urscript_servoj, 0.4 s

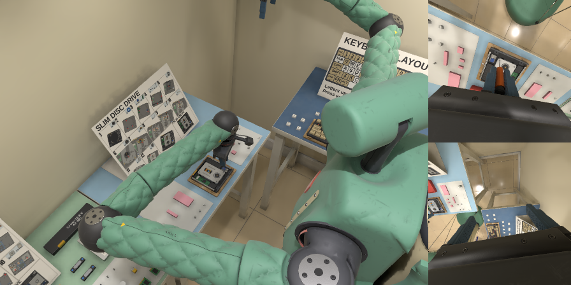R joints -27 87 54 105 94 -116 14, 543 -718 1225, 0 0 -100, 0 -100 0, 110. L joints 79 10 -94 119 -103 90 113, 477 -186 901, 0 0 -100, -6 100 0, 16. Torso joints 677. Camera 174 535 1978, 27 -57 -78, -90 -44 0
servoj([-0.4746, 1.5202, 0.9357, 1.8337, 1.6446, -2.0223, 0.2457]) # right
rq_move(0) # right
servoj([1.3813, 0.1822, -1.6447, 2.0807, -1.7960, 1.5631, 1.9694]) # left
rq_move(218) # left
set_torso([0.677])

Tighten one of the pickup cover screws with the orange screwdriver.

servoj([-0.4751, 1.5205, 0.9351, 1.8328, 1.6444, -2.0215, 0.2450]) # right
servoj([1.3907, 0.1795, -1.6604, 2.0774, -1.7930, 1.5474, 1.7838]) # left
rq_move(234) # left
